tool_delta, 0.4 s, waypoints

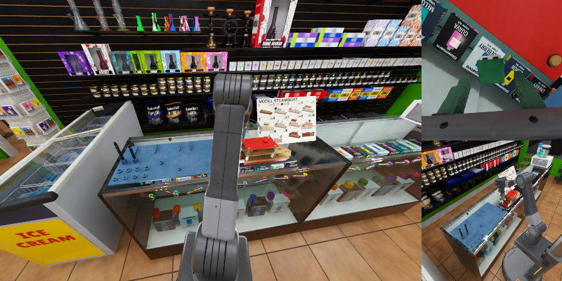R 179 513 697, 0 100 0, -63 0 -77, 58. Head 4 36. Camera 579, 0 59 81, 100 0 0

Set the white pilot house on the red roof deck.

R499499532500500501500 E501500
